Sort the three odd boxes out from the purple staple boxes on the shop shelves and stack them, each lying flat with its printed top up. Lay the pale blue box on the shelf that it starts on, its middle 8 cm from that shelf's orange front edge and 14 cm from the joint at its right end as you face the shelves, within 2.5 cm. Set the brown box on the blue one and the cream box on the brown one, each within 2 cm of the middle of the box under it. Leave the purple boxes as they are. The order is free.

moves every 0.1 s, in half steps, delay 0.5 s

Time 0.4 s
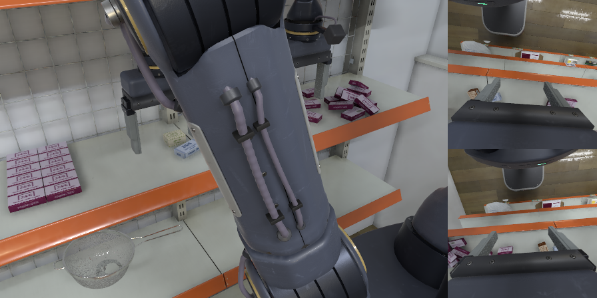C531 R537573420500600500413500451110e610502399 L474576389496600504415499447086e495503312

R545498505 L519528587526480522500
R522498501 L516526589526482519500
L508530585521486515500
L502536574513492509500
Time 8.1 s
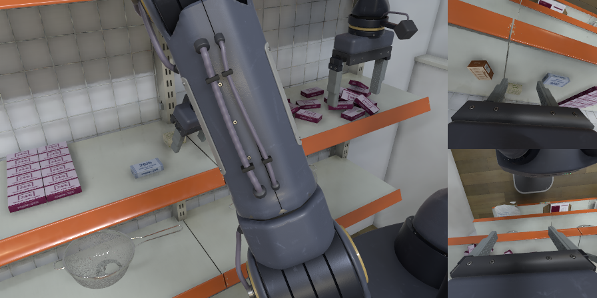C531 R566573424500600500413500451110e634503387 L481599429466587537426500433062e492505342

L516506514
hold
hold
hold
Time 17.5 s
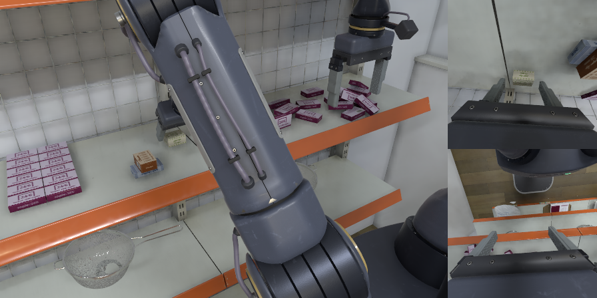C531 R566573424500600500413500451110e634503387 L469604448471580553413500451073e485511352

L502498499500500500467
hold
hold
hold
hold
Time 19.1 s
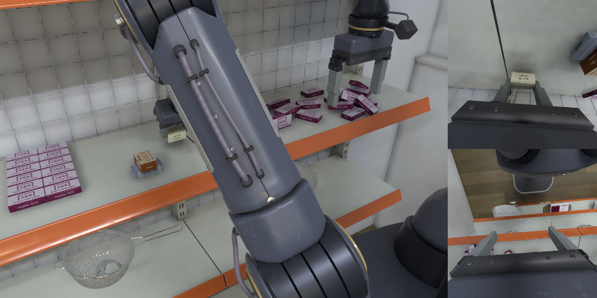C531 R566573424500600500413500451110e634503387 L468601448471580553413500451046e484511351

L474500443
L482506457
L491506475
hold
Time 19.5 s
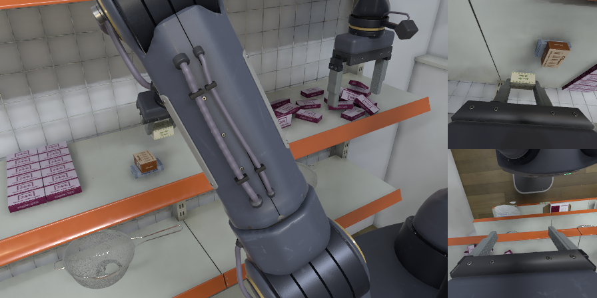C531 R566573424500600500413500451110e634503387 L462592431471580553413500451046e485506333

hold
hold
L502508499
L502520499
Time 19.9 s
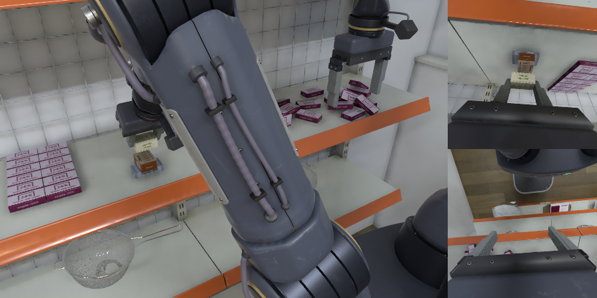C531 R566573424500600500413500451110e634503387 L456592419470580552413500451046e487505323

L502522499
L502516499
L503510498
L503506498502500499526
hold
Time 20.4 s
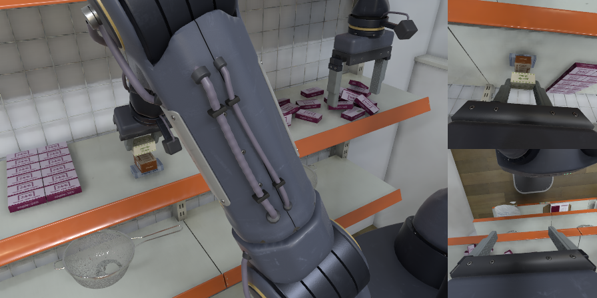C531 R565573424500600500413500451110e634503387 L455593418470580552413499451046e487505322

L501500497500500500500
hold
hold
hold
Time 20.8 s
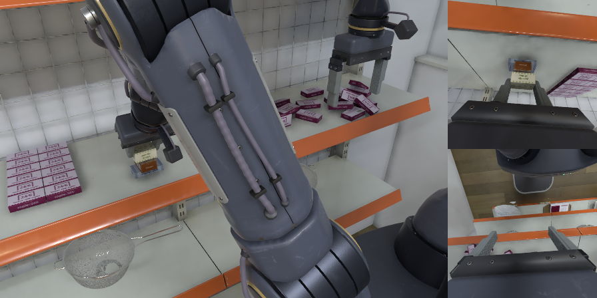C531 R566573424500600500413500451110e634503387 L455597418470580552413499451046e487505324

hold
hold
L511476484500500500538
L521454466
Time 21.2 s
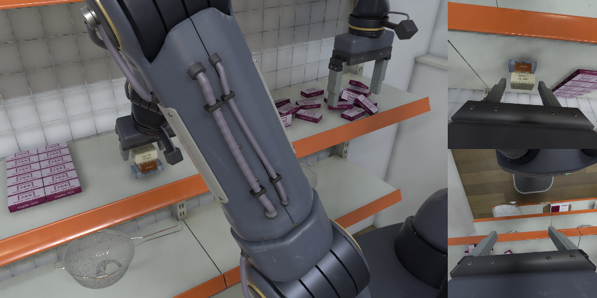C531 R566573424500600500413500451110e634503387 L455598418470580552413500451072e486505325

L534440441
L540446428
L544458423
L545472425
L539484435
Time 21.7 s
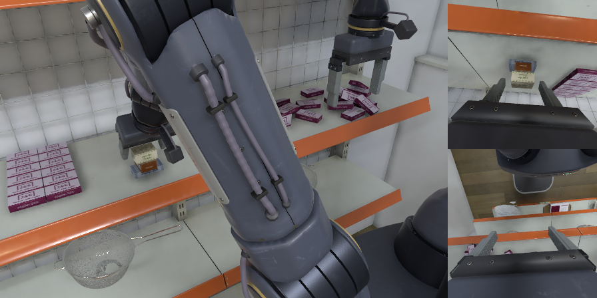C531 R565573424500600500413500451110e634503387 L457595416470580552413500451072e487505323

L534488445
L519492467
L509496487
hold
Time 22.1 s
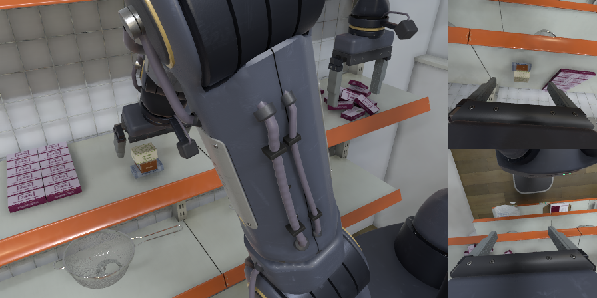C531 R566573424500600500413500451110e634503387 L464585402470580553413500451110e498503305

hold
hold
hold
hold
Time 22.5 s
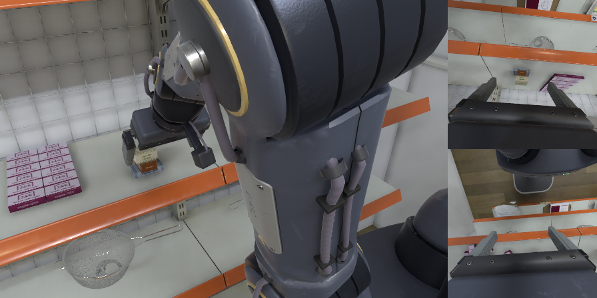C531 R566573424500600500413500451110e634503387 L470583392470580553413500451110e507504293

hold
hold
hold
hold
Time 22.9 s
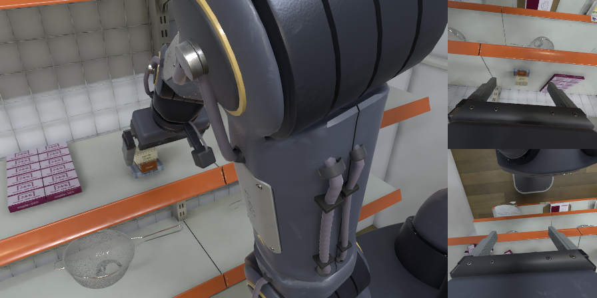C531 R566573424500600500413500451110e634503387 L470583393470580552413500451110e507504293

hold
hold
hold
hold
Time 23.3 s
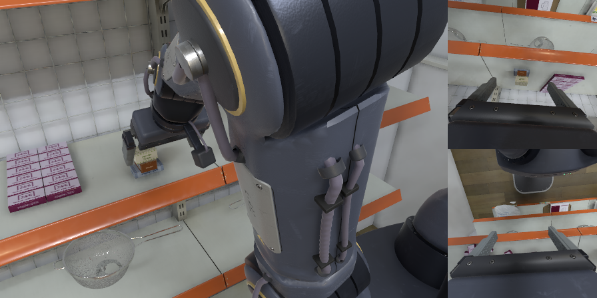C531 R566573424500600500413500451110e634503387 L470583393470580552413500451110e507504293

hold
hold
hold
hold
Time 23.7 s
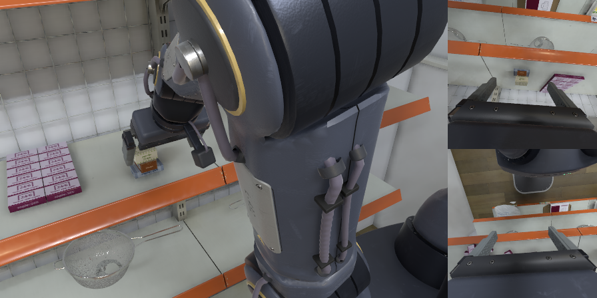C531 R566573424500600500413500451110e634503387 L470583393470580552413500451110e507504293

done
